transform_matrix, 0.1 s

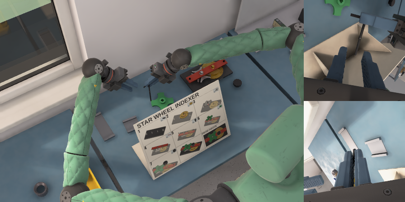R 764 46 193, 28 62 -74, -33 -66 -68, 4. L 752 133 248, -31 -64 -70, -29 -64 71, 26. Base. Camera -133 554 1647, 47 -27 -84, -52 -85 -1
right matrix: 0.902 -0.330 0.280 0.764 -0.432 -0.658 0.617 0.046 -0.020 -0.677 -0.736 0.193; gripper: 0.004
left matrix: 0.906 -0.288 -0.308 0.752 -0.422 -0.643 -0.639 0.133 -0.014 0.709 -0.705 0.248; gripper: 0.026
base: 0.000 0.000 0.000

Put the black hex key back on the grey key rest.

right matrix: 0.908 -0.300 0.292 0.764 -0.419 -0.644 0.640 0.061 -0.004 -0.704 -0.710 0.193; gripper: 0.000
left matrix: 0.907 -0.289 -0.307 0.752 -0.422 -0.643 -0.639 0.133 -0.013 0.709 -0.705 0.249
